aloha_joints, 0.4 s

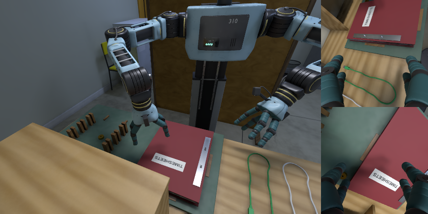R joints 82 50 -93 85 -88 81 103, 514 -255 117, -6 9 -99, -37 92 11, 103, tips 19 -60 131, 19 59 131, -19 59 131, -19 -58 131. L joints 70 59 -89 117 -105 38 -126, 476 80 140, 33 -60 -73, -93 -5 -37, 112, tips 18 66 131, 19 -66 131, -19 -67 131, -19 66 131. Torso joints 746. Base. Camera 901 -129 519, -80 -17 -57, -18 98 -5
[1.228, 1.026, -1.551, 2.045, -1.825, 0.664, -2.202, 1.00, 0.018, 0.066, 0.131, 0.019, -0.066, 0.131, -0.019, -0.067, 0.131, -0.019, 0.066, 0.131, 1.437, 0.872, -1.617, 1.491, -1.537, 1.415, 1.800, 0.92, 0.019, -0.060, 0.131, 0.019, 0.059, 0.131, -0.019, 0.059, 0.131, -0.019, -0.058, 0.131, 0.746, 0.000, 0.000, 0.000]

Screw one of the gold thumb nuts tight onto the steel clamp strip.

[1.230, 1.026, -1.549, 2.046, -1.826, 0.668, -2.199, 1.00, 0.018, 0.066, 0.131, 0.019, -0.066, 0.131, -0.019, -0.067, 0.131, -0.019, 0.066, 0.131, 1.459, 1.130, -1.650, 1.424, -1.505, 1.419, 1.124, 1.00, 0.019, -0.066, 0.131, 0.019, 0.066, 0.131, -0.019, 0.066, 0.131, -0.019, -0.067, 0.131, 0.745, 0.000, 0.000, 0.000]
